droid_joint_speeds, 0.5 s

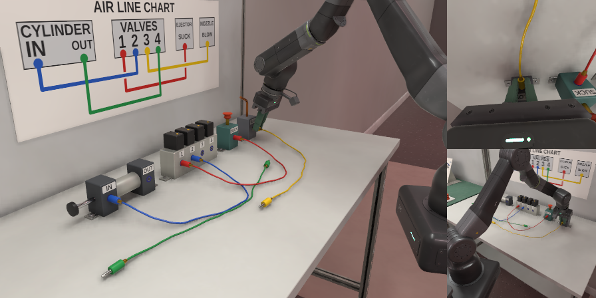R joints 36 52 69 8 40 -20, 569 -424 46, 32 -12 -94, 36 93 0, 13. Torso joints 459. Camera 423 852 419, 19 -92 -33, -98 -20 0

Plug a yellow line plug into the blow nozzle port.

[0.00, -0.02, 0.01, 0.00, 0.01, 0.00, 0.71, 0.000]
